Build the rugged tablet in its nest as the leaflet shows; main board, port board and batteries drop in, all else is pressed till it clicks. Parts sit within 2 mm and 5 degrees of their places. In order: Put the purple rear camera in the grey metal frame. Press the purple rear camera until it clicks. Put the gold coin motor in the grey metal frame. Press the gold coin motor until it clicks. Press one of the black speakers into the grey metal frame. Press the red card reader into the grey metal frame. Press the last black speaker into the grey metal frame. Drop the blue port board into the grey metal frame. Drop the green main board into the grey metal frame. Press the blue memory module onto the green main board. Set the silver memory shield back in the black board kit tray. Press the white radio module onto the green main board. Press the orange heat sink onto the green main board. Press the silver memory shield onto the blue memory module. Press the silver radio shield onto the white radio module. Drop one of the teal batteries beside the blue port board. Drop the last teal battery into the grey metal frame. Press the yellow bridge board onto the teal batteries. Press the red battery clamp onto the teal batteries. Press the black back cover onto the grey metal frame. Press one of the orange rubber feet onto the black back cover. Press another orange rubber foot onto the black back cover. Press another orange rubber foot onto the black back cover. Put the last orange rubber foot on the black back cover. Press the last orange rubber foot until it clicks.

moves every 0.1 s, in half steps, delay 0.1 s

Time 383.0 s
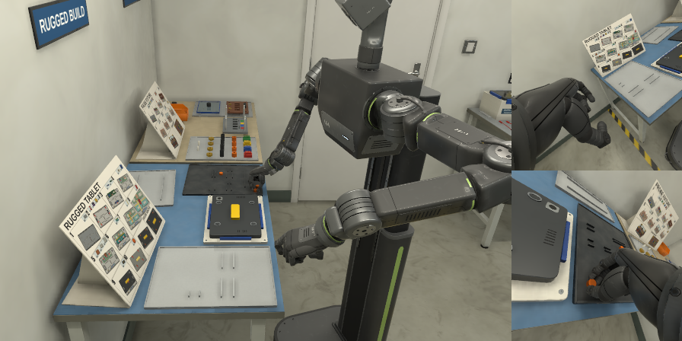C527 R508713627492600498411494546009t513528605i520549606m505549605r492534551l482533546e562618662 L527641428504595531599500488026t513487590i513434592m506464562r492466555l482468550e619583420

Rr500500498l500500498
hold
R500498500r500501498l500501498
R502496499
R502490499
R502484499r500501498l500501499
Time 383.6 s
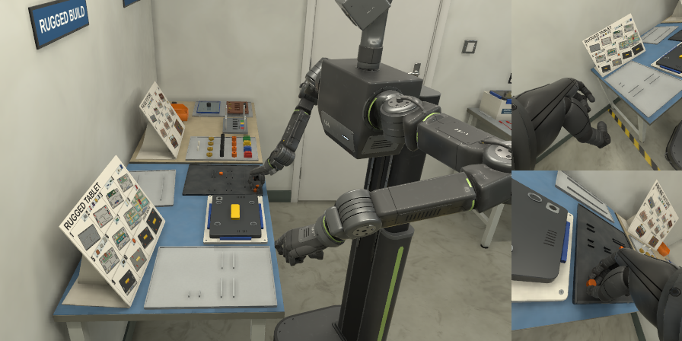C527 R508712627492600498411494546009t513528605i520549606m505549605r492534549l482534544e562617662 L527641428504595531599500488026t513487590i513434592m506464562r492466555l482468550e619583420

R500472500e482474513
R497462497500498500500
R497450484500492500500
R497444466500482500500
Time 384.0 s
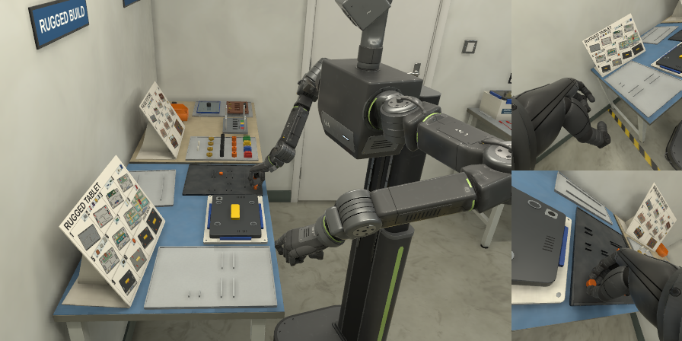C527 R507707626492600498411494545009t513528605i520549606m505549605r492535547l482535543e559613664 L527641428504595531599500488026t513487590i513434592m506464562r492466555l482468550e619583420

R494452437500470500500
R491466411500456500500
R486482394500448500500
R486492387500444500500
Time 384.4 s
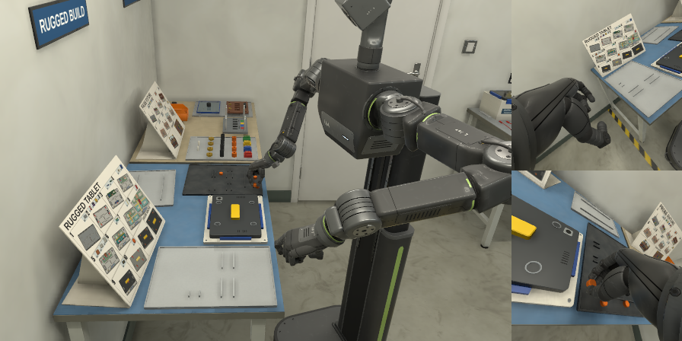C527 R506701615493600497404494527008t513528605i520549606m505549605r492535547l482535543e556612664 L527641428504595531599500488026t513487590i513434592m506464562r492466555l482468550e619583420

R484500391498446501500
R486506402497452500500
R489516425497464500500
R493522448497476500500
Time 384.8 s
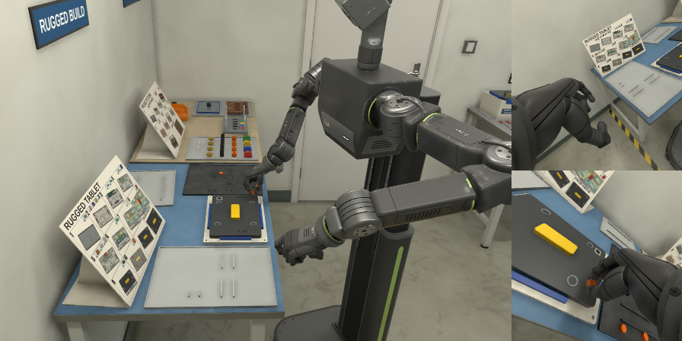C527 R504702599494600495400494502008t513528605i520549606m505549605r492535547l482535543e555620661 L527641428504595531599500488026t513487590i513434592m506464562r492466555l482468550e619583420

R498522470498486501500
R501516486
hold
hold
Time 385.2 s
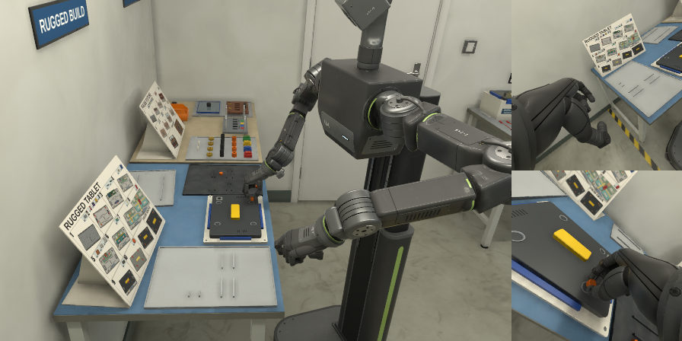C527 R504705595494600495400494496008t513528605i520549606m505549605r492535547l482535543e556624659 L527641428504595531599500488026t513487590i513434592m506464562r492466555l482468550e619583420

hold
hold
R503504503487500498500e494486508
R503506503477500498500
R503510503477500498500
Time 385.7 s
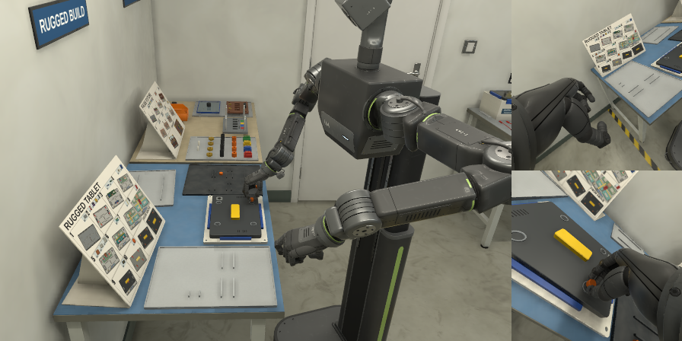C527 R504705595495600492400494496008t513528605i520549606m505549605r492535547l482535543e555623659 L527641428504595531599500488026t513487590i513434592m506464562r492466555l482468550e619583420

R503512503484500500500
hold
R501508502
hold
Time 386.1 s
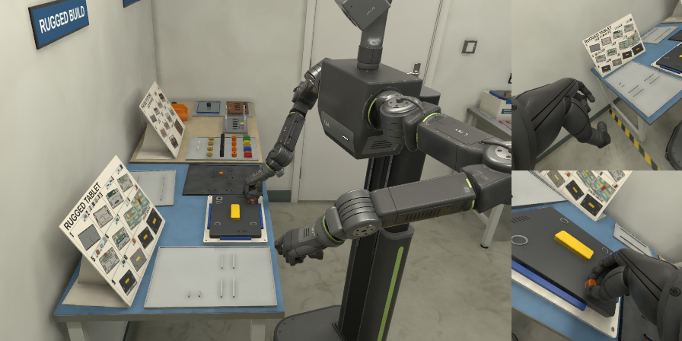C527 R504707595495599484400494496008t513528605i520549606m505549605r492535547l482535543e556622660 L527641428504595531599500488026t513487590i513434592m506464562r492466555l482468550e619583420

hold
Rt502511497r500501500
hold
hold
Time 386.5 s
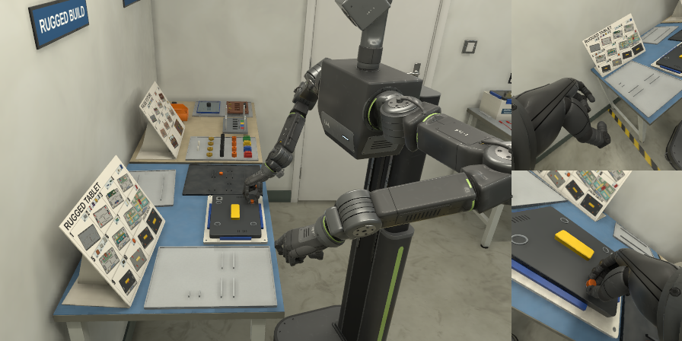C527 R504707595495598483400494496008t513528605i520549606m505549605r492536547l482535543e556622660 L527641428504595531599500488026t513487590i513434592m506464562r492466555l482468550e619583420

R500502503
R501502504
R501502507
R502502509
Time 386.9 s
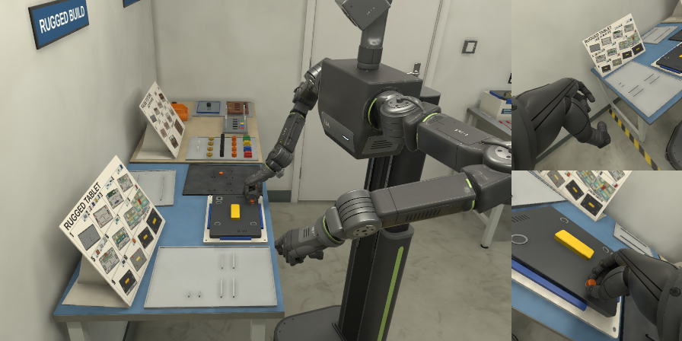C527 R504707595495598483400494496008t513528605i520549606m505548605r492536547l482535543e556622660 L527641428504595531599500488026t513487590i513434592m506464562r492466555l482468550e619583420

R502502509
R502502509
R501502507506500500500
R501502504513500500500
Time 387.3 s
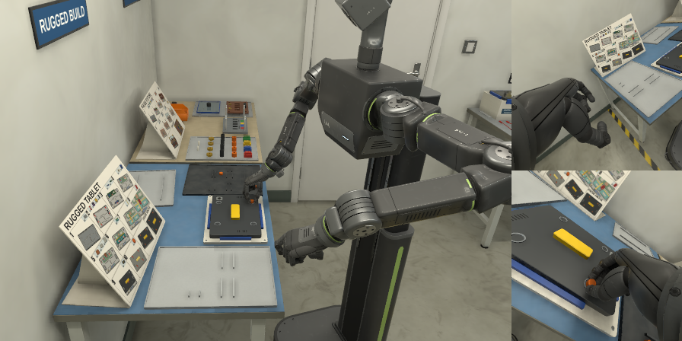C527 R504707596495598483400494496008t514528605i520550606m505548605r492536547l482535543e557622660 L527641428504595531599500488026t513487590i513434592m506464562r492466555l482468550e619583420

R501502502518500500500
R502502496518500500500
R502504496514500501500
R502506496
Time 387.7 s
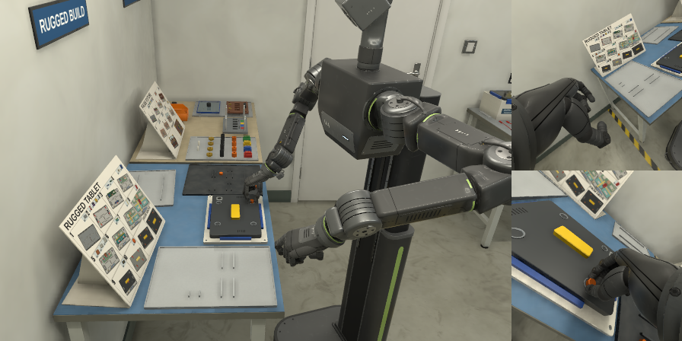C527 R504707596494600492400494496008t515528605i521550606m505548605r492536547l482535543e556624659 L527641428504595531599500488026t513487590i513434592m506464562r492466555l482468550e619583420

Rt499511497i498492497
hold
hold
hold
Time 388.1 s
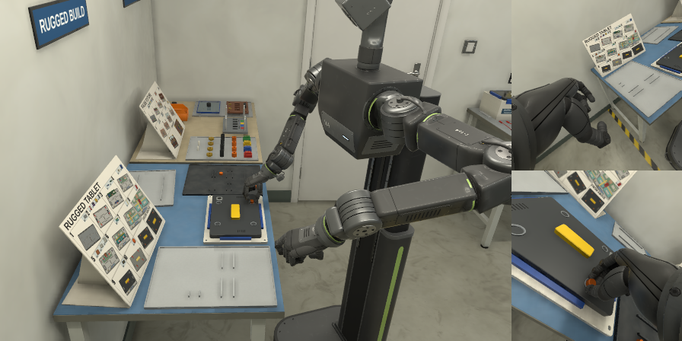C527 R504708596494600494400494496009t514528605i520550606m505548605r492536547l482535543e556625658 L527641428504595531599500488026t513487590i513434592m506464562r492466555l482468550e619583420

R501502502t499507497i499495498m500498499
R501500502t500502500i500499500m500499500
Rt500499500i500501500m500501500
Rt500498500i500501500m500502500
R500498500500500500500t500498500i500502500m500502500
Rt500497500i500502500m500503500
R502492499t500493500i500507499m500508500r500500501l500500501
R503484500t499498500i499502499m500503500r500499504l500499503
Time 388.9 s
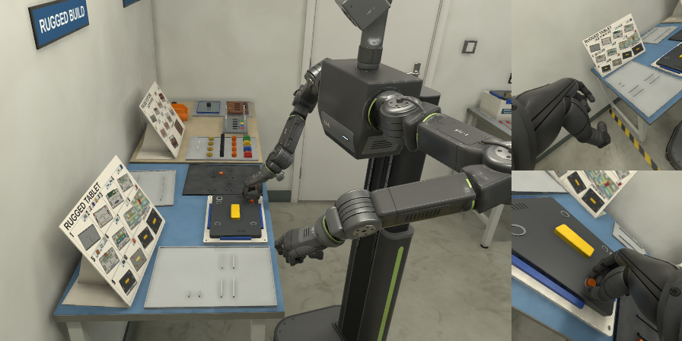C527 R504707596494600495400494496016t514524605i520554606m505552605r492536547l482535543e556625658 L527641428504595531599500488026t513487590i513434592m506464562r492466555l482468550e619583420

R500472506500502500500t499495499i499505499m500506500r500499503
R494462518500508500500t499498500r500498505l501498504
R484458543500518500500i500503500r500499504l501499503e475452523
R473462567500528500500r500499504l500500502
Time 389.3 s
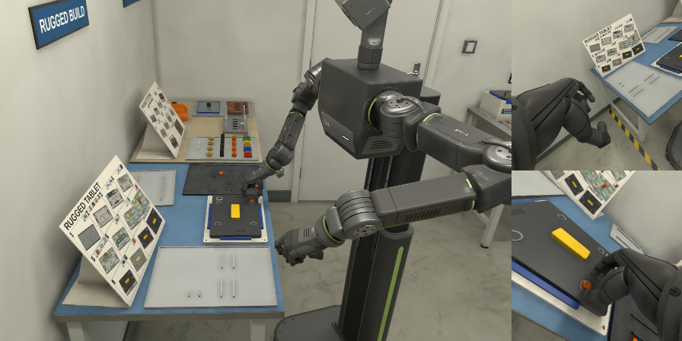C527 R503702598494600495400494499026t513520605i520558605m505558605r492534553l482533547e555621660 L527641428504595531599500488026t513487590i513434592m506464562r492466555l482468550e619583420

R461472593500540500500r500500502l500500501
R454482612500548500500r500500502l500500501
R448490625500554500500
R446496632501556502500l500500501e472448513
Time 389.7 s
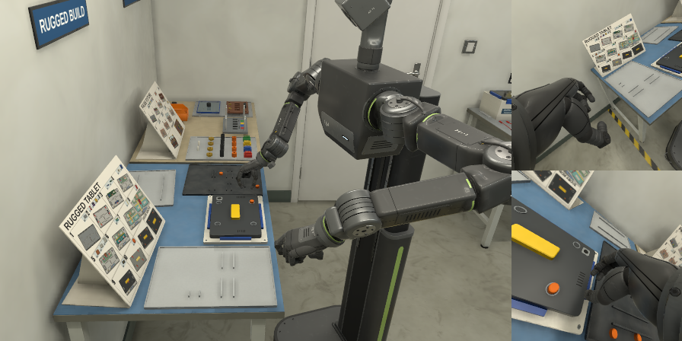C527 R496699613494600496402495521026t513520605i520559605m505558605r492534555l482533549e550611664 L527641428504595531599500488026t513487590i513434592m506464562r492466555l482468550e619583420

R443498637501558502500l500500501
R441500641503558500500
R440500642502558499500
R441500641502558499500
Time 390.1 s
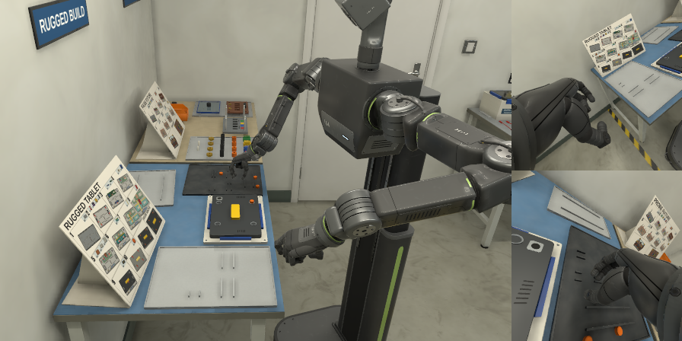C527 R487699634493600498413495549026t513520605i520559605m505558605r492534556l482533550e546604665 L527641428504595531599500488026t513487590i513434592m506464562r492466555l482468550e619583420

R441500638501560502500
R440500634501558502500e489508496
R444504626501554502500e494524492
R451510612501548502500e495536488
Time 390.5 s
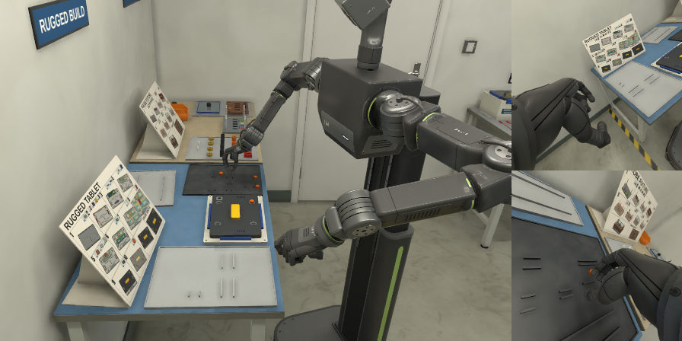C527 R478699654493600500431495573026t513520605i520559605m505558605r492534556l482533550e544604665 L527641428504595531599500488026t513487590i513434592m506464562r492466555l482468550e619583420

R464518588501538502500
R476524562500528500500
R487524534
R494518515
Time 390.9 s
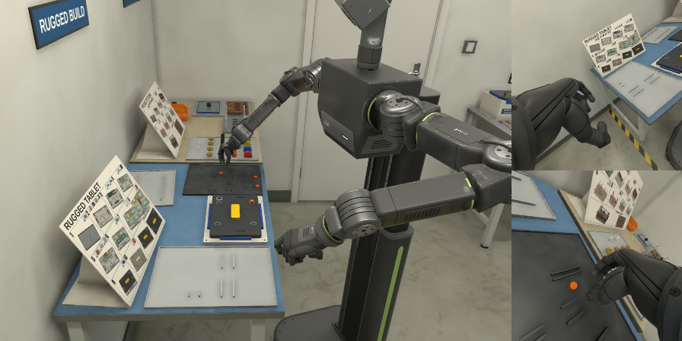C527 R473702666493600501445495583026t513520605i520559605m505558605r492534556l482533550e544611663 L527641428504595531599500488026t513487590i513434592m506464562r492466555l482468550e619583420

R498512504
hold
hold
hold
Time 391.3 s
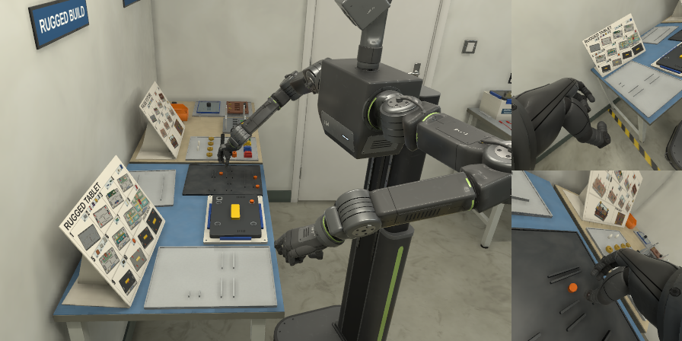C527 R472704666493600501446495584026t513520605i520559605m505558605r492534556l482533550e544613662 L527641428504595531599500488026t513487590i513434592m506464562r492466555l482468550e619583420

hold
R498504494
R491512486
R486522478
R484528472
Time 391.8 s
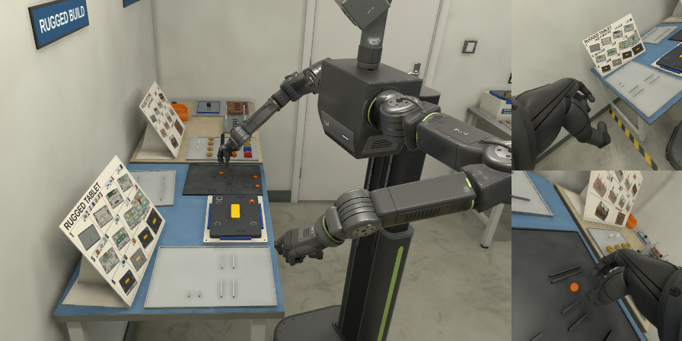C527 R472705665493600501446495584026t513520605i520559605m505558605r492534556l482533550e544616661 L527641428504595531599500488026t513487590i513434592m506464562r492466555l482468550e619583420

R488532476
R494530484
R498526491
R499520496501500502500
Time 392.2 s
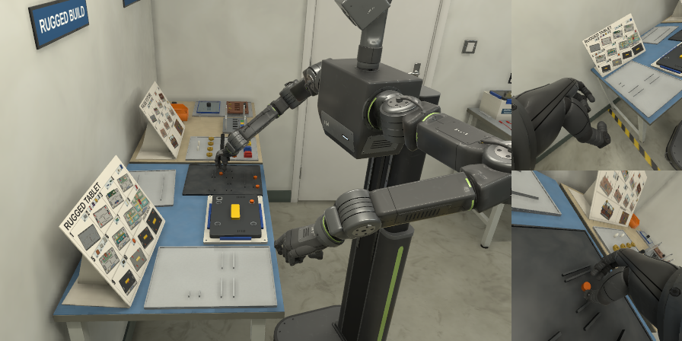C527 R470710662493600502446495584026t513520605i520559605m505558605r492534556l482533550e544622658 L527641428504595531599500488026t513487590i513434592m506464562r492466555l482468550e619583420

hold
R500506500
hold
hold
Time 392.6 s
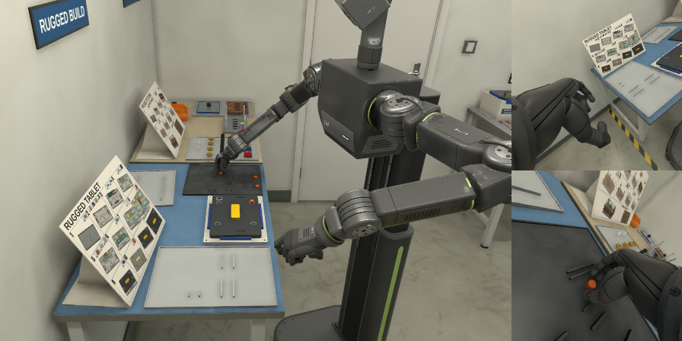C527 R469712662492600502446494584026t513520605i520559605m505558605r492534556l482533550e544624656 L527641428504595531599500488026t513487590i513434592m506464562r492466555l482468550e619583420

R503500500
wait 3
R503502500
R504504502t500504499i500498500m500498500
Rt500506499i500496500m500496500
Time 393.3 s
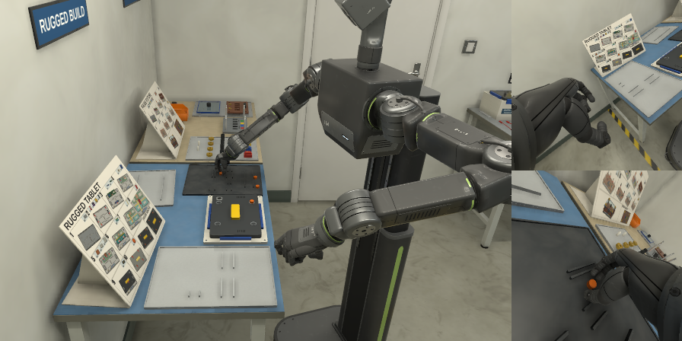C527 R470712662492600502446494584025t513520605i520559605m505558605r492534556l482533550e544624656 L527641428504595531599500488026t513487590i513434592m506464562r492466555l482468550e619583420

Ri500496500
R503500500t500504500i500496500m500496500
Ri500496500m500496500
Rt500502500i500496500m500496500
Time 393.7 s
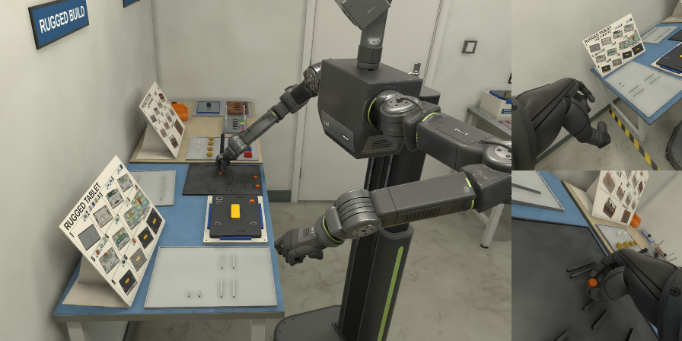C527 R470713662492600502446494584015t513526604i520554605m505553605r492534556l482533550e544625656 L527641428504595531599500488026t513487590i513434592m506464562r492466555l482468550e619583420

Rt500503500i500495500m500496500
Rt500504500i500495500m500496500
Rt500499500i500497500m500495500
Rt500503499i500499499m500499499
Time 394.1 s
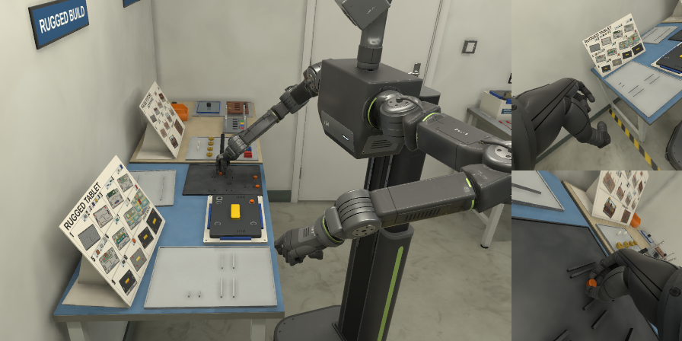C527 R470713662492600502446494584011t513526605i520550606m505550606r492534556l482533550e544625656 L527641428504595531599500488026t513487590i513434592m506464562r492466555l482468550e619583420

Rt500508497i499497498m500498498r500500498l501500498
Rt501512496i499497498m500498498
Ri499496499r500500497
Rt501509498i499495499m499496499l500500498
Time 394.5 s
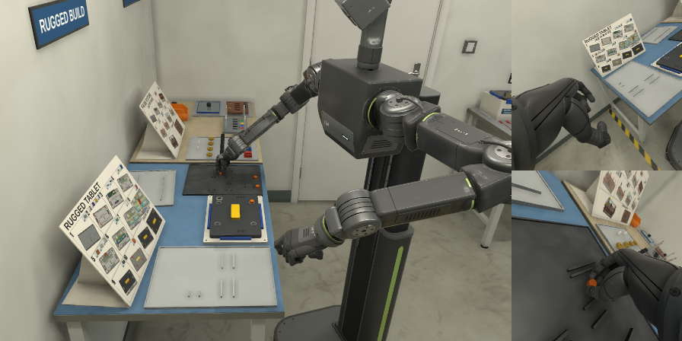C527 R470713662492600502446494584009t513528604i520550605m506550605r492534554l482533548e544625656 L527641428504595531599500488026t513487590i513434592m506464562r492466555l482468550e619583420

Rm499495498r500500498
Rr500500498l500500498
R503496500r500500498l501501498
R503494500
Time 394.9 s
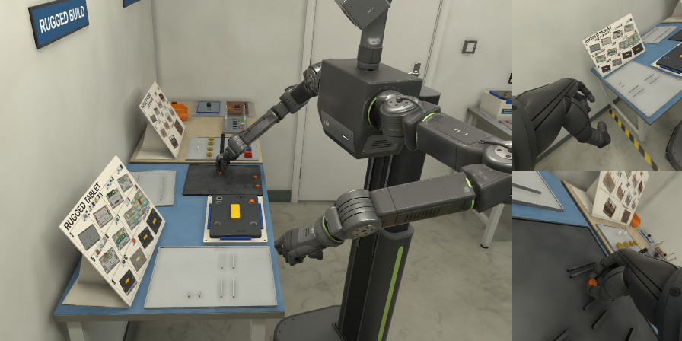C527 R470713662492600502446494584009t513528604i520550605m505549605r492534551l482533546e544625656 L527641428504595531599500488026t513487590i513434592m506464562r492466555l482468550e619583420

R503490500r500500498l500501498
R502484499
R502472499500498500500
R500460494500496500500m500496499r500501498l500501499
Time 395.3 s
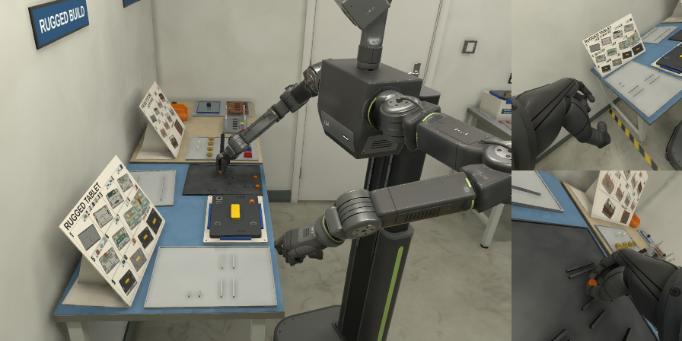C527 R470711661492600502446494584009t513528604i520550605m505549605r492534549l482534544e545623657 L527641428504595531599500488026t513487590i513434592m506464562r492466555l482468550e619583420

R501450483500486500500
R502448465500476500500
R503456445500462500500e489442525
R503468426499452498500t500509497r499501499
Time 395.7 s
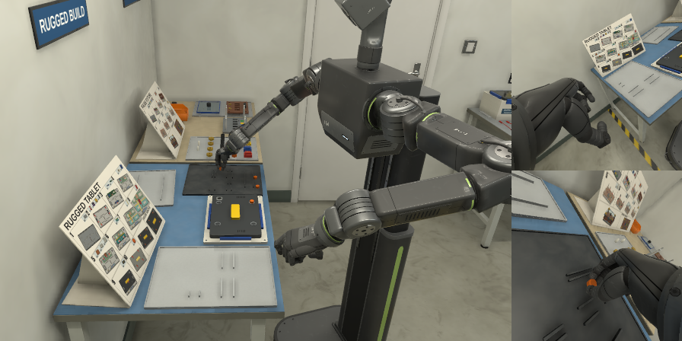C527 R470703657492600502438494578009t513528604i520550605m505549605r492535548l482535543e544615661 L527641428504595531599500488026t513487590i513434592m506464562r492466555l482468550e619583420

R504482415499444498500
R503490411499440498500
R505496410499438498500
R505498410498438501500
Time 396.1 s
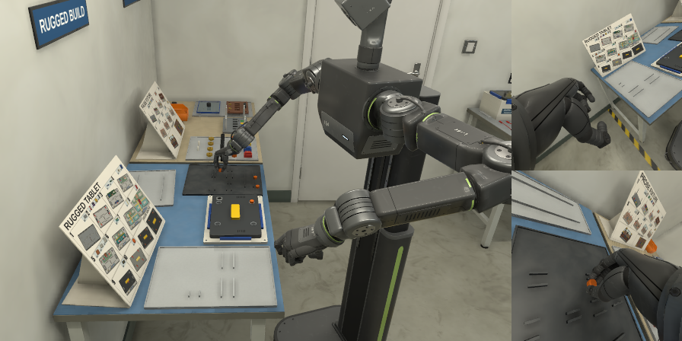C527 R470701644493600499417494556009t513528604i520550605m505549605r491535547l482535543e543611663 L527641428504595531599500488026t513487590i513434592m506464562r492466555l482468550e619583420

R505498410498438501500
R505500407498438501500
R505500407497438500500
R505500407499438498500
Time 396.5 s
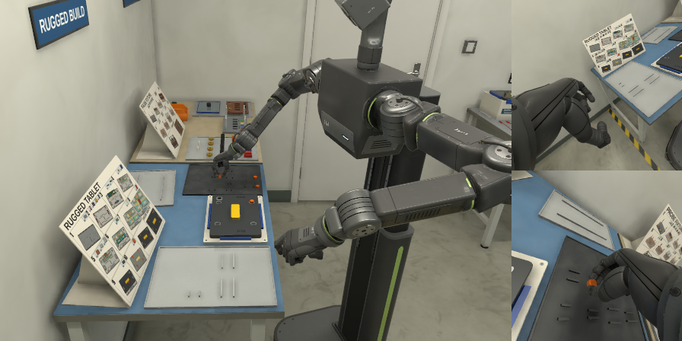C527 R471701630493600497404494527009t513528604i520550605m505549605r491535547l482535543e542612662 L527641428504595531599500488026t513487590i513434592m506464562r492466555l482468550e619583420

R505498407498438501500
R505496407498438501500
R504498408498438501500
R502498409498438501500
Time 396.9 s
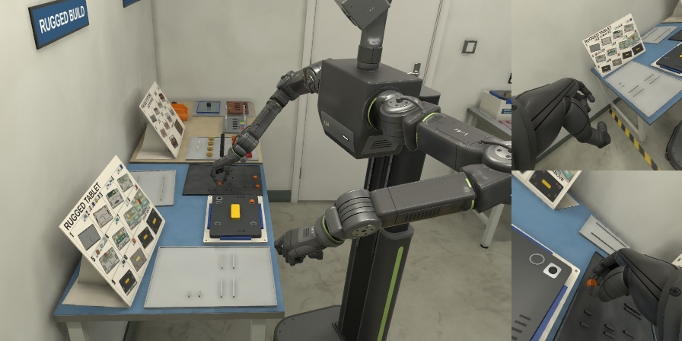C527 R471701616494600495400494494009t513528604i520550605m505549605r491535547l482535543e540613661 L527641428504595531599500488026t513487590i513434592m506464562r492466555l482468550e619583420

R502498409499438498500
R502498412500438500500
R503502419498442501500
R503506429498450501500
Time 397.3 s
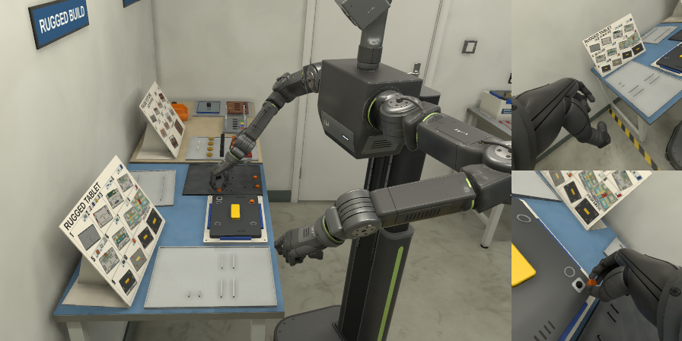C527 R472701602497600494407495463009t513528604i520550605m505549605r491535547l482535543e535615659 L527641428504595531599500488026t513487590i513434592m506464562r492466555l482468550e619583420

R503514445497462500500
R502518459499472498500
R502518475
R501514489
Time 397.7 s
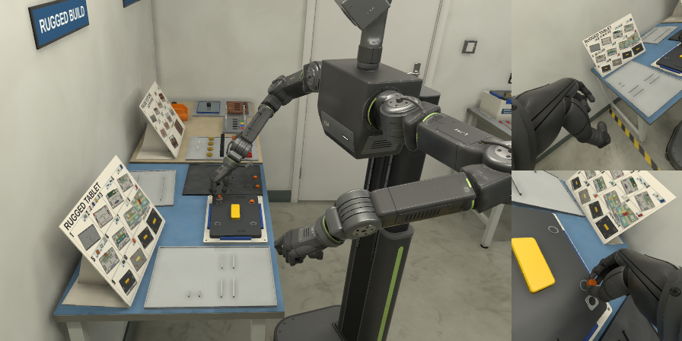C527 R472704595498600493415495447009t513528604i520550605m505549605r491535547l482535543e531617656 L527641428504595531599500488026t513487590i513434592m506464562r492466555l482468550e620583420

hold
hold
hold
hold
R501502502489500493500
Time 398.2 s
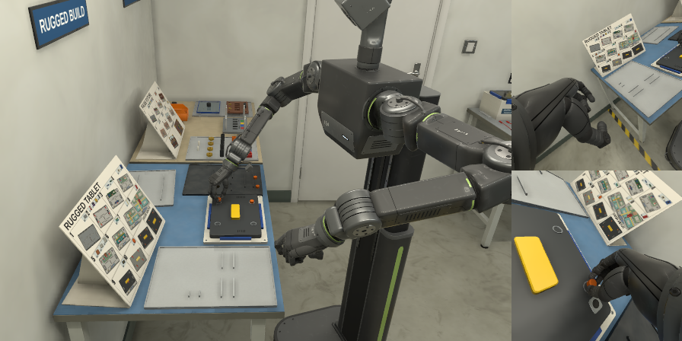C527 R472705594498600493416495446009t513528604i520550605m505549605r491535547l482535543e531618656 L527641428504595531599500488026t513487590i513434592m506464562r492466555l482468550e620583420

R501506504481500487500
R500510506480500488500
R498510507
R498508504
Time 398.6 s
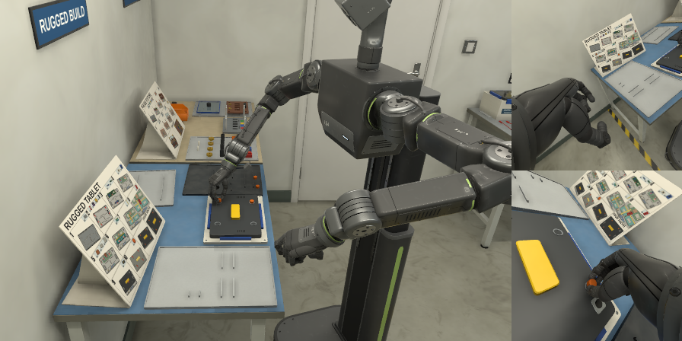C527 R472706594504599484416495447009t513528604i520550605m505549605r491535547l482535543e529616655 L527641428504595531599500488026t513487590i513434592m506464562r492466555l482468550e619583420

R500506503
hold
hold
hold
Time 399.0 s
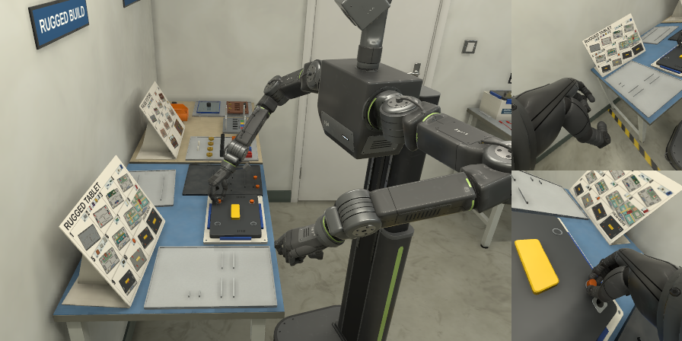C527 R472707594504598483415495447009t513528604i520550605m505549605r491535547l482535543e528616655 L527641428504595531599500488026t513487590i513434592m506464562r492466555l482468550e620583420

R501500502
R500502503
R498502504
R497502505
R498502507
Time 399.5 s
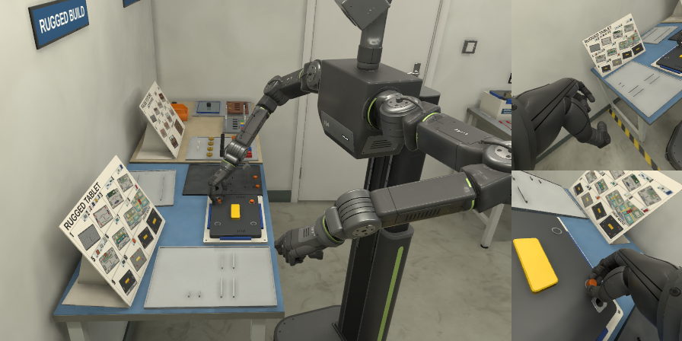C527 R471707595504598483415494447009t513528604i520550605m505549605r491535547l482535543e528616655 L527641428504595531599500488026t513487590i513434592m506464562r492466555l482468550e620583420

hold
R501502504505500503500
R500502503511500507500
R503502500515500508500
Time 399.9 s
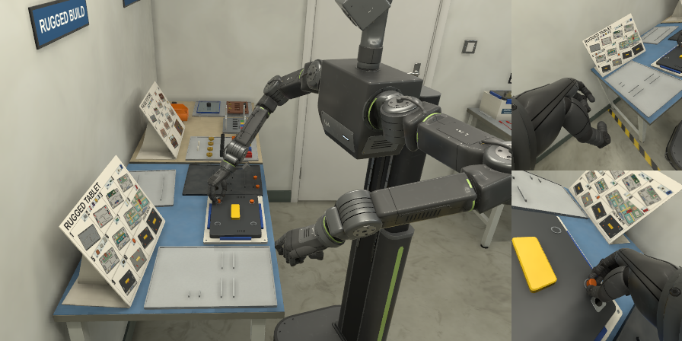C527 R471707595503599485416495447009t513528604i520550605m505549605r491535547l482535543e528617655 L527641428504595531599500488026t513487590i513434592m506464562r492466555l482468550e619583420

R504502499516500510500
R504502499512500508500t499508498i499494498m501496498r500501499
R504502499
R504502499
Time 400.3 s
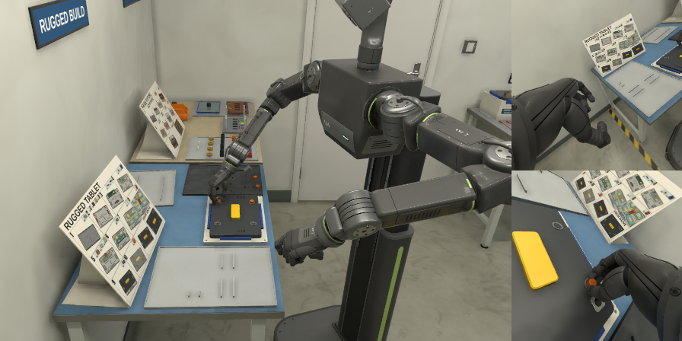C527 R471707595499600492416495446009t513528604i520550605m506549605r491536547l482535543e531619655 L527641428504595531599500488026t513487590i513434592m506464562r492466555l482468550e619583420

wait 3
Rt499506498i499496499m500497499
Rt500502500i500499500m500499500
Rt500499500i500501500m500501500
R501500502t500499500i500501500
Rt500498500i500502500m500502500
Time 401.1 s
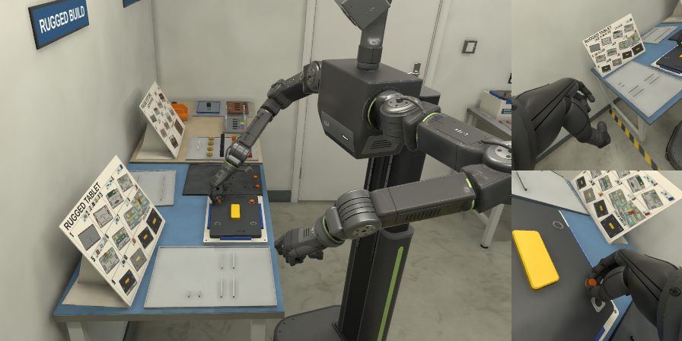C527 R472708595499600492416495446012t513526604i521552606m506550605r491536547l482535543e532620655 L527641428504595531599500488026t513487590i513434592m506464562r492466555l482468550e619583420

Rt500497500i500502500m500503500
Rt500495500i500506500m500507501r500499501l500499501
Rt500494500m500508501l500500502
Rt499494500i499504500m500505501r500498505l500498504
Rr500499503l500499502
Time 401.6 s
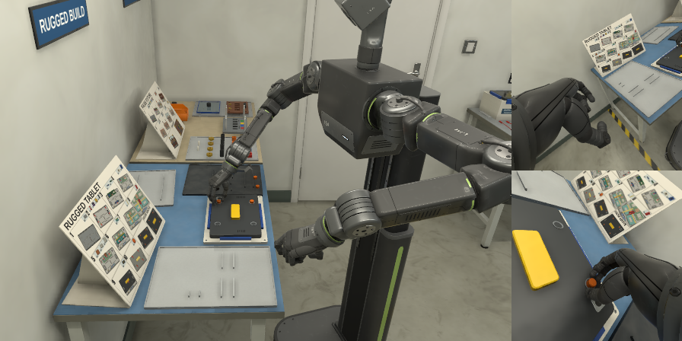C527 R472708595499600492416495446023t513522604i520557606m506558606r491535549l482535545e531620655 L527641428504595531599500488026t513487590i513434592m506464562r492466555l482468550e619583420

Rt499497500r500499503l501498503
Rr500500504l501499503
hold
Rr500500504
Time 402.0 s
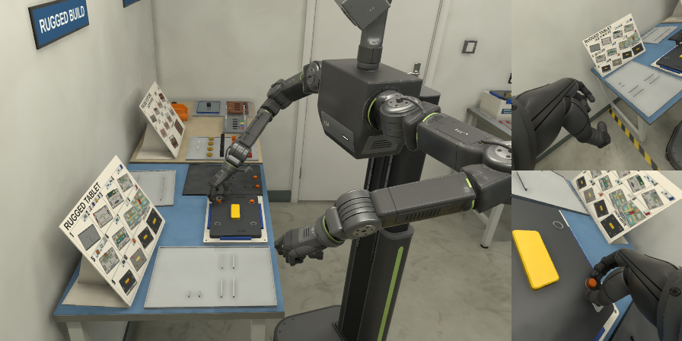C527 R472708595499600492416495446025t513520604i520558606m506558606r492534553l482533549e531620655 L527641428504595531599500488026t513487590i513434592m506464562r492466555l482468550e620583420

R503498500r500500502l500500501
R502492499
R503484500t500498501i500501500m500501500
R507472505501506502500t500501500
R513462512500512500500
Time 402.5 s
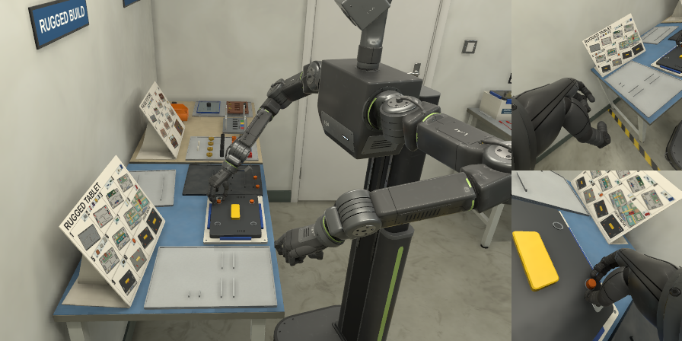C527 R472706594499600492416495446027t512518605i520558606m506558606r492534555l482533550e532618655 L527641428504595531599500488026t513487590i513434592m506464562r492466555l482468550e620583420

R526460528500526500500
R538464539500540500500
R549472552500554500500e551474530
R557480562500564500500
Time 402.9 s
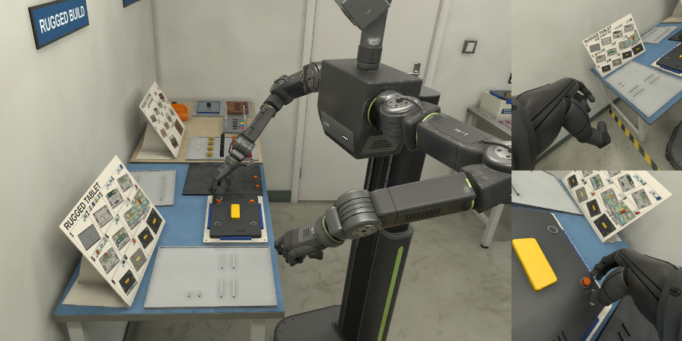C527 R475701598498600493409495458026t512520604i520559606m506559606r492534555l482533550e538615660 L527641428504595531599500488026t513487590i513434592m506464562r492466555l482468550e620583420

R561488569501570502500
R565492574501572502500
R568496574501574502500
R570498574501574502500
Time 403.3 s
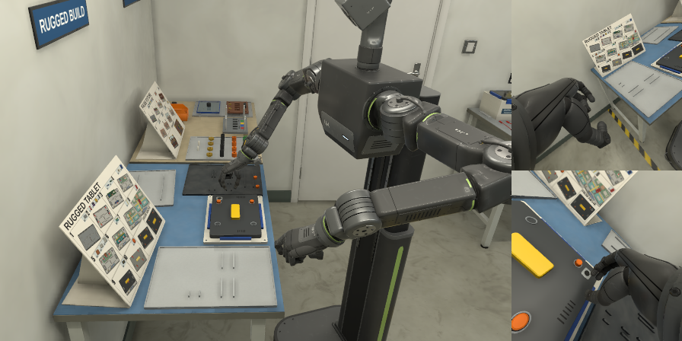C527 R484699608496600494400495493026t512520604i520559606m506559606r492534555l482533550e545611663 L527641428504595531599500488026t513487590i513434592m506464562r492466555l482468550e619583420

R572500573501574502500
R570502574501576502500
R569502573501576502500e552502506
R571502571501576502500
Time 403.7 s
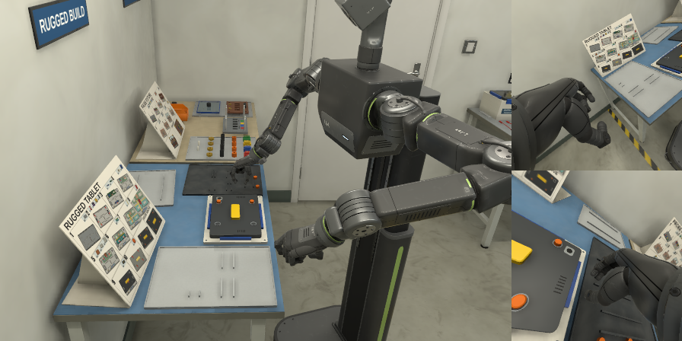C527 R494699619493600496405495531026t512520604i520559606m506559606r492534555l482533550e554610665 L527641428504595531599500488026t513487590i513434592m506464562r492466555l482468550e619583420

R572502573502574499500
R571504571502574499500
R566508570502570499500
R560512562502562499500e553516492
